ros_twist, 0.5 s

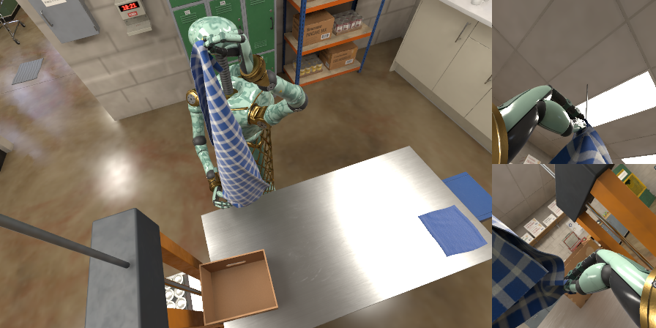R 431 171 177, 5 99 11, 100 -5 2, 0, tips 12 32 106, 18 41 105, 4 37 105. L 345 206 864, 64 -68 36, -3 -49 -87, 0, tips 12 -28 105, 18 -39 104, 3 -40 105. Camera 722 527 1122, -44 -34 -83, -46 88 -11

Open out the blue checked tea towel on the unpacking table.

right_twist: {linear: {x: 0.009, y: -0.142, z: 0.145}, angular: {x: -0.06, y: -0.25, z: -0.18}}
right_gripper: {position: 0.000}
right_thumb: {thumb_x: 0.000, thumb_y: 0.000, thumb_z: 0.000}
right_index: {index_x: 0.000, index_y: 0.000, index_z: 0.000}
right_middle: {middle_x: 0.000, middle_y: 0.000, middle_z: 0.000}
left_twist: {linear: {x: 0.078, y: 0.035, z: -0.119}, angular: {x: 0.06, y: 0.25, z: 0.09}}
left_gripper: {position: 0.000}
left_thumb: {thumb_x: 0.000, thumb_y: 0.000, thumb_z: 0.000}
left_index: {index_x: 0.000, index_y: 0.000, index_z: 0.000}
left_middle: {middle_x: 0.000, middle_y: 0.000, middle_z: 0.000}
